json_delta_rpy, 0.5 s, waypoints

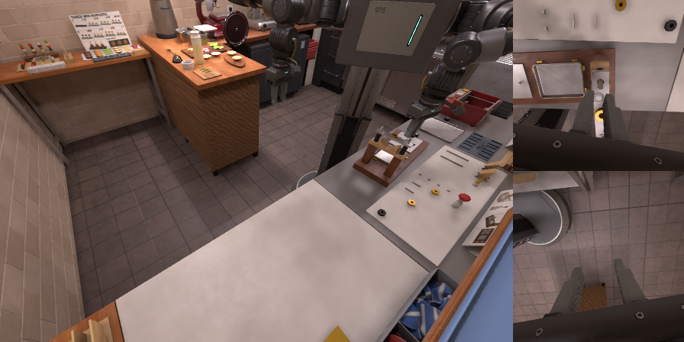R 431 -351 1182, 0 0 -100, 89 -45 0, 42. L 384 158 1110, -1 0 -100, 70 -72 -1, 14. Base. Camera 1214 -165 1580, -66 -24 -71, -34 94 0

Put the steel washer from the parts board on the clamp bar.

{"right": {"position": {"x": 0.5, "y": 0.4, "z": -0.1}}, "left": {"position": {"x": 8.7, "y": 8.5, "z": -6.2}, "rotation": {"roll": 0.0, "pitch": 0.0, "yaw": -0.5}, "grip": 0.00}, "base": {"forward": 0.1, "left": 0.0, "turn_left": 0.0}}
